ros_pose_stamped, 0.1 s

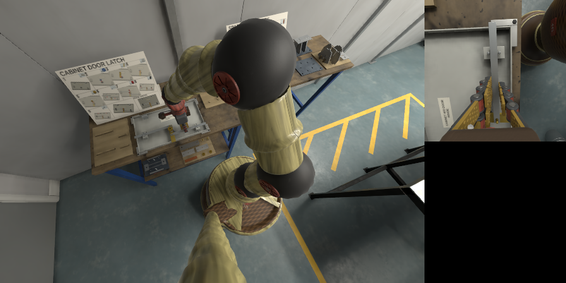R 442 133 46, 0 0 -100, -100 9 0, 13. Base. Camera 28 167 755, 35 -18 -92, -44 -90 0
pose: {position: {x: 0.4420, y: 0.1329, z: 0.0460}, orientation: {x: 0.675, y: -0.738, z: 0.002, w: 0.000}}
gripper: {position: 0.0132}
base: {forward: 0.0000, left: 0.0000, turn_left: 0.000}

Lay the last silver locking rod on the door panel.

pose: {position: {x: 0.4412, y: 0.1325, z: 0.0448}, orientation: {x: 0.675, y: -0.738, z: 0.003, w: 0.001}}
gripper: {position: 0.0234}
base: {forward: 0.0000, left: -0.0002, turn_left: 0.000}
